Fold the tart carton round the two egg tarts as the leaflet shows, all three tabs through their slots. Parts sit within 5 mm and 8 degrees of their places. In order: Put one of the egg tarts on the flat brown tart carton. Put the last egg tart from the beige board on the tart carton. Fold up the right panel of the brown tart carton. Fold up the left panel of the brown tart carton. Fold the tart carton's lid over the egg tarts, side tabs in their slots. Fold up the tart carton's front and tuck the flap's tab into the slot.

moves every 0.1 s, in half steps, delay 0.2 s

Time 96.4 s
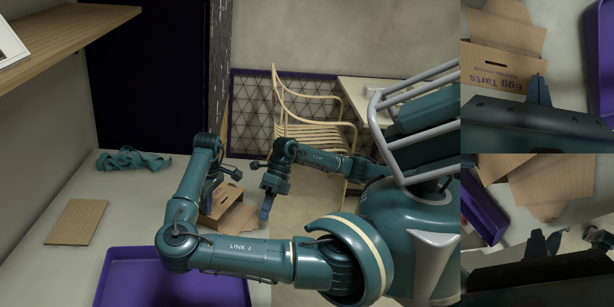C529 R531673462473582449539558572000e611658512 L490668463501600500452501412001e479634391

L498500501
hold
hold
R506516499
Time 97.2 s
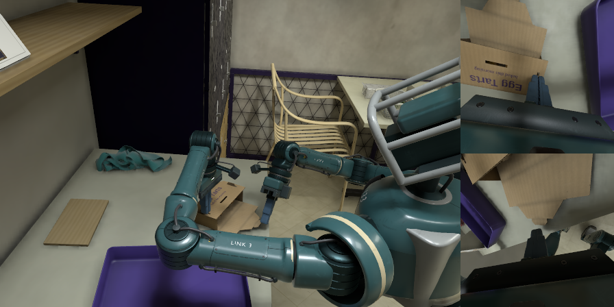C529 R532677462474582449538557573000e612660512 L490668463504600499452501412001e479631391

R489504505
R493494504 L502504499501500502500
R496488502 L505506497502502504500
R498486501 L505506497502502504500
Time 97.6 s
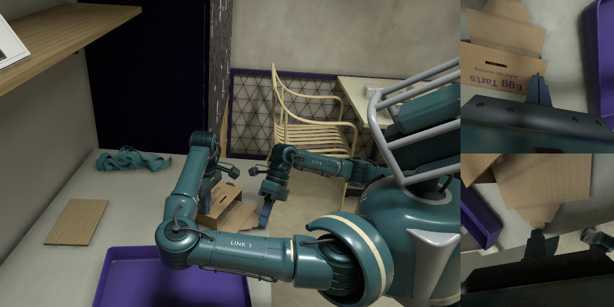C529 R531679463474582449539557572000e612661511 L489668463503600499452501412001e479631391

R496488502 L504506498502500504500
R496498502 L504506498
R495508503
R491510504
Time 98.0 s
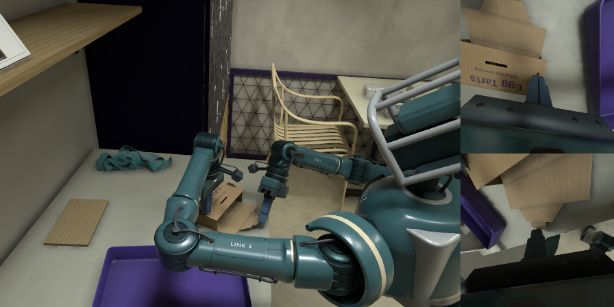C529 R530677463474582449539557573000e611659512 L490668463499600501452501412001e479631390

R489508505
R487506504
R487504504
R488504504
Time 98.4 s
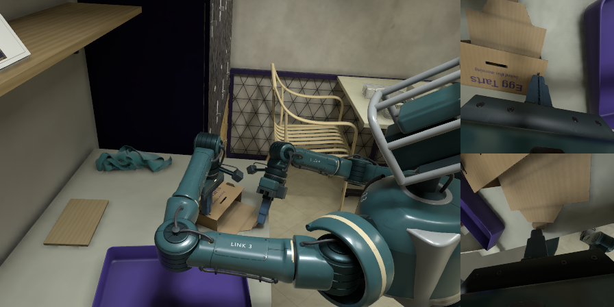C529 R529678464474582449539557573000e611659511 L490668463499600501453501412001e479631390

R489506505
R489510505
R491514504
R495518503502500499500
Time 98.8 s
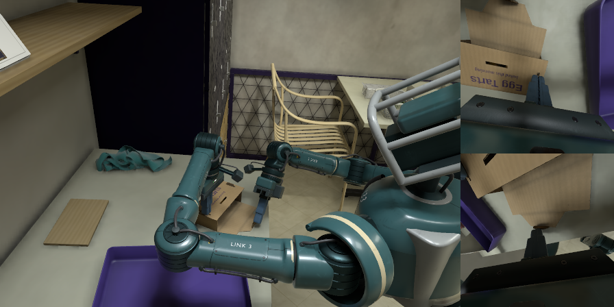C529 R527678465474582449538557573000e610659511 L490668463499600501453501412001e479631390

R496516502
hold
hold
R505498497
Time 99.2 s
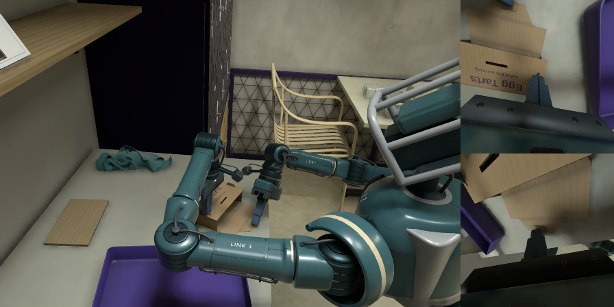C529 R526681465473582450538557573000e609660510 L490668463499600501453501412001e479631390

R513488494
R520486490 L498504501498502496500
R523490488 L496500502496502493500
R516496492 L496498502496502491500
L496498502494500492500
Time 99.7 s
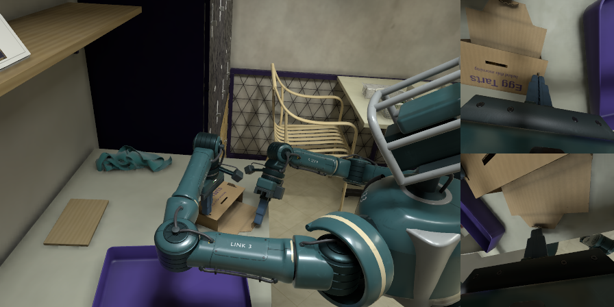C529 R528679464474582450538557573000e611659511 L490668463501600501452501412001e479631390

hold
L498500501499500498500
hold
hold
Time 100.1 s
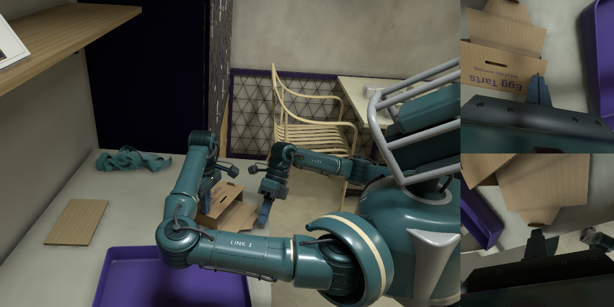C529 R530678463474582450538557573000e612660512 L490668463505600497452500412001e479631392

R496512500
R493522499498502501500
R488516504
R487504509
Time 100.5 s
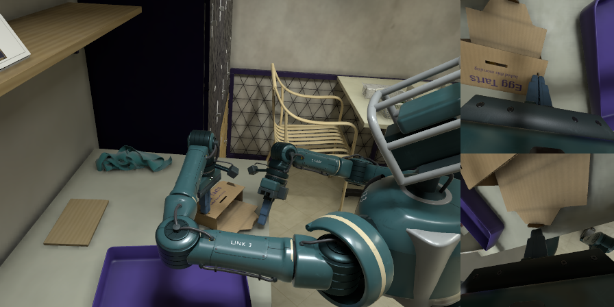C529 R530679463474582450538557573000e612660511 L489668463505600498452501412001e479631392

R489492510
R493478512
R487464518 L506502499501502502500
R479456521 L507506496503502505500
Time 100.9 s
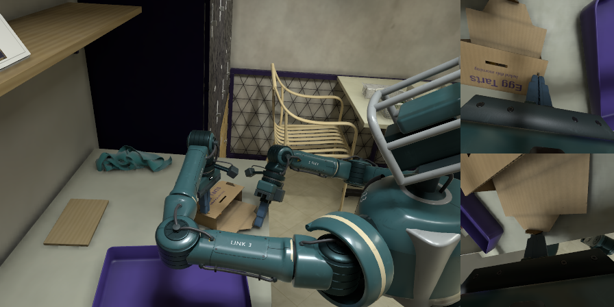C529 R528681464473582449539557572000e611660511 L489668464505600498452501412001e479631392

R467452528 L507508496503502505500
R456452533 L507506496503502505500
R452462535
R455472531
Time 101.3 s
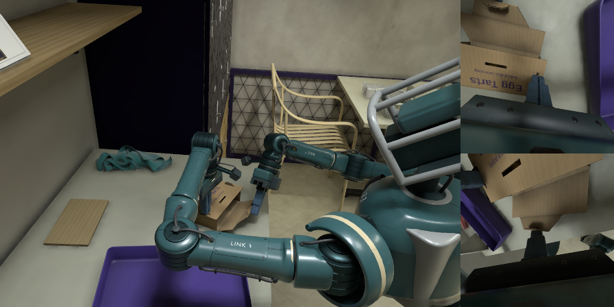C529 R524672468474582449538558572000e607654511 L490668463501600500453501412001e479631391

R460480527
R464486522500504500500
R469492518500516500500
R471498514501528502500
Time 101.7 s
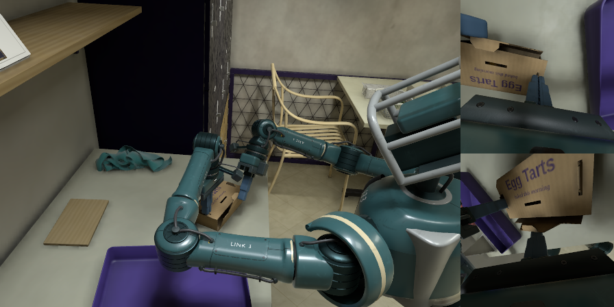C529 R514665475473582449539557572000e599646507 L490668463500600501453501412001e479631390

R477504512501532502500
R480506510501528502500
R487504506501518502500
hold
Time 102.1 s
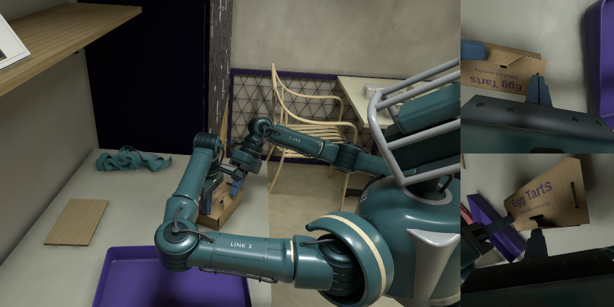C529 R508664478465582454550557565000e598644507 L490669463500600501453501412001e479631390

hold
R497504508501496502500
R498506510501492502500
R504504507
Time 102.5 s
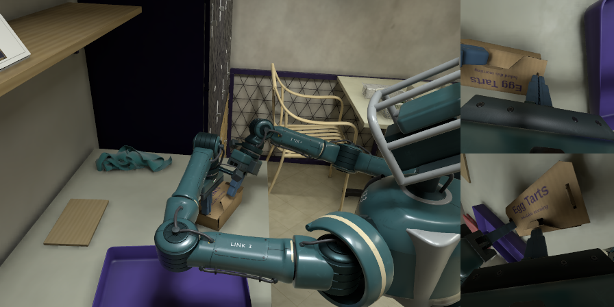C529 R507665478462582457555557561000e598645507 L490669463500600501453501412001e479631390

R508504503502498499500
hold
L501506497
hold
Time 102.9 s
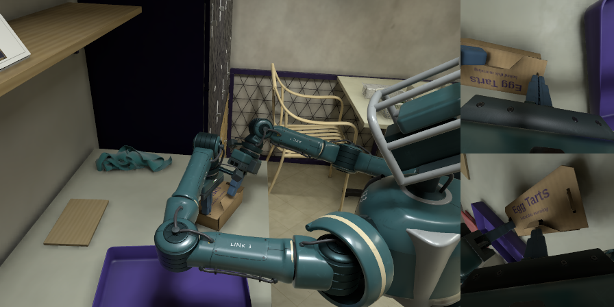C529 R507665479463582456552558563000e598645507 L490669463500600501453501412001e479631390

hold
R505504502500502500500
R509504500499504498500
hold
R503506501
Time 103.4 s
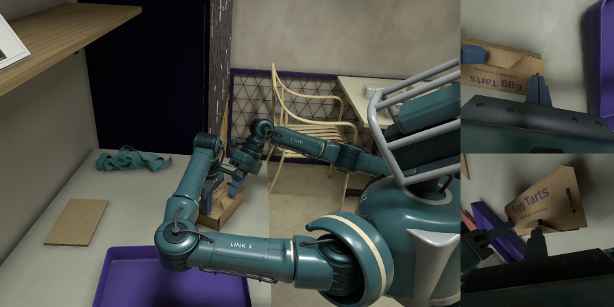C529 R508665479462582456552558563000e599645507 L490669463500600501453501412001e479631390

hold
hold
hold
R501506502502500499500
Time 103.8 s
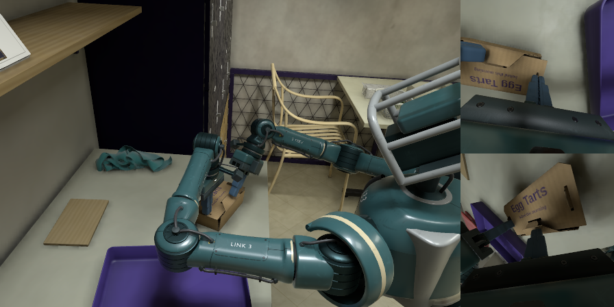C529 R508665479462582456553558562000e599645508 L490669463500600501453501412001e479631390

hold
R498508501
hold
R498508501
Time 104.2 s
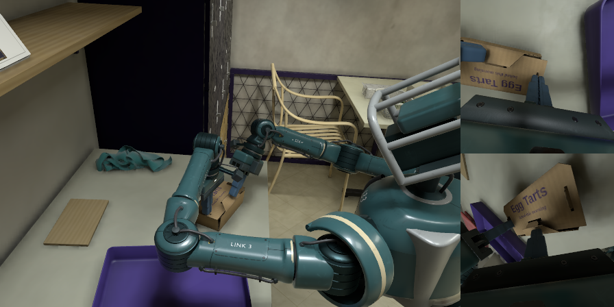C529 R508665479462582456553558562000e599645508 L490669463500600501453501412001e479631390

R498508501
R496506502
R493506504
hold
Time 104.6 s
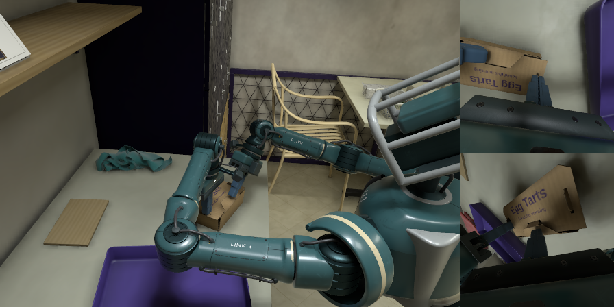C529 R507666479462582457553557562000e599646508 L490669463500600501453501412001e479631390

hold
hold
hold
R498506501
R496510502
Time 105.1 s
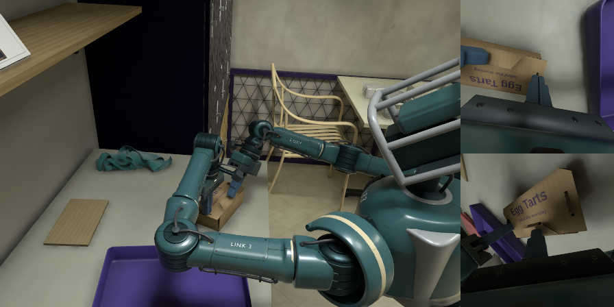C529 R507666479463582457553557562000e598645507 L490669463500600501453501412001e479631390

R496514502
R496514502
hold
hold
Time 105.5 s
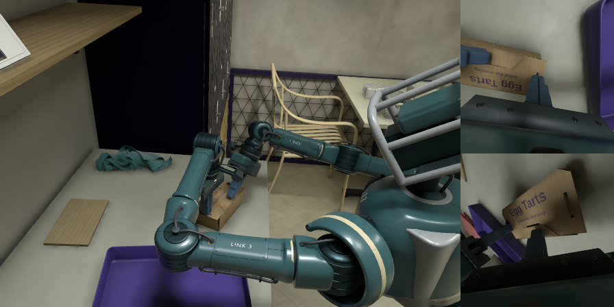C529 R507668480463582456553557562000e598646507 L490669463500600501453501412001e479631390

hold
R505482506502500499530 L499502498498504501523
R517456512 L499494498
R539438521500500500500e522482522 L499472494502500499500
R557434530e535486530 L499450489508496498500
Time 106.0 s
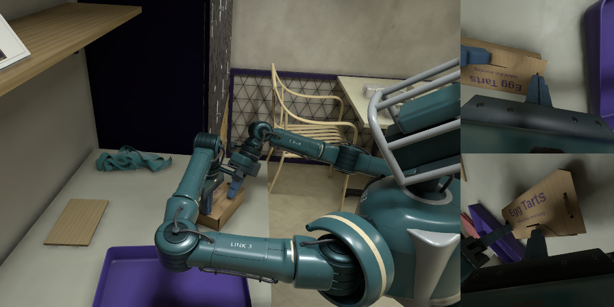C529 R507667480463582457553557563000e598645507 L490669463500600501452501412002e479631390

R565436537 L499450480515492495500
R562442534 L500456473523490488500
R538464519 L500462469527488487500
R512488505 L498464470530486488500
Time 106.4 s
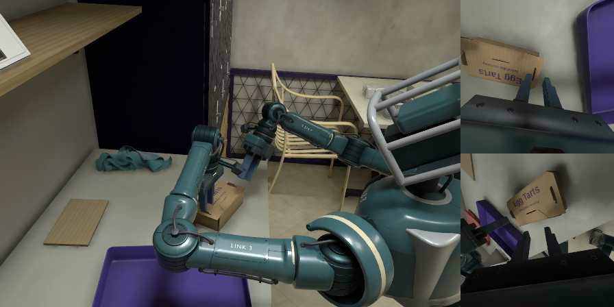C529 R518653487463582457553557563030e606641513 L490660461502600507455507411024e479629386

R500500500 L498466470530486488500
L499468471525488488500
L500480482516492492500
hold
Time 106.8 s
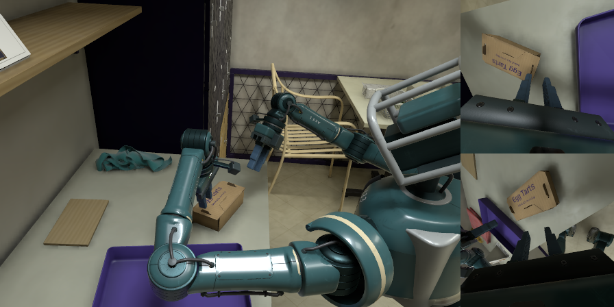C529 R523648489463582457553557563030e609639516 L490652454509595529465531411024e480630369

hold
hold
hold
hold
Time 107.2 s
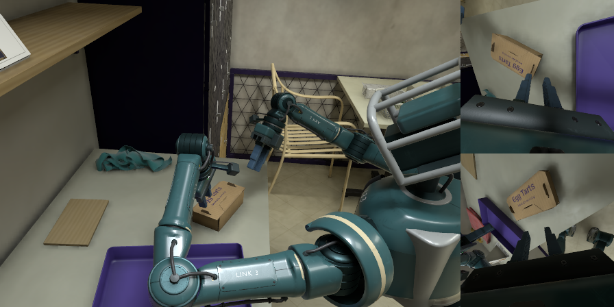C529 R523648489463582457553557563030e609639516 L490649452512592537470538413024e481630363

hold
hold
hold
hold
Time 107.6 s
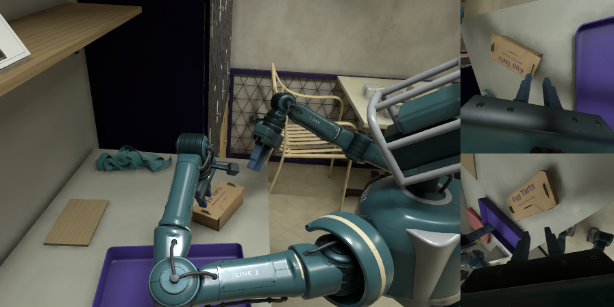C529 R523648489463582457553557563030e609639516 L490649452512592536470538413024e481630363

hold
hold
hold
hold
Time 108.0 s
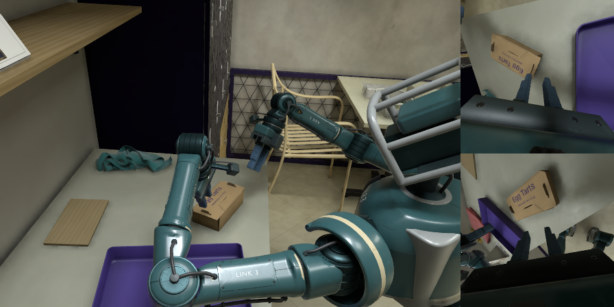C529 R523648489463582457553557563030e609639516 L490649452512592536470538413024e481630363

done
